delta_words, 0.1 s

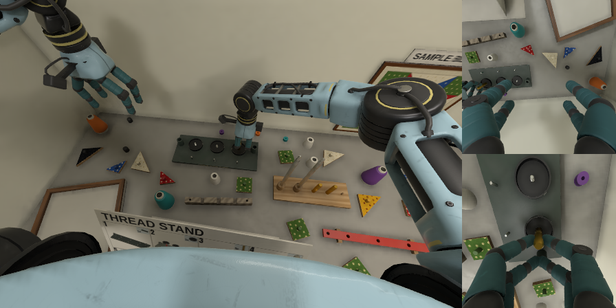R 49 558 382, 0 100 0, 22 0 97, 7, tips 18 -12 128, 19 11 129, -19 5 126, -19 -5 126. L -282 311 338, 1 100 0, -98 1 21, 80, tips 18 48 131, 19 -48 131, -19 -49 131, -19 48 131. Base. Head 5 59. Camera 624, 0 86 51, 100 0 0

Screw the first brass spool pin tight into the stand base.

R left 1 down 3 near 4 cw 13 close 6t500520490i500468479m500476484r500524484 L right 0 open 1t500500500i500500500m500500500r500500500 B500500500
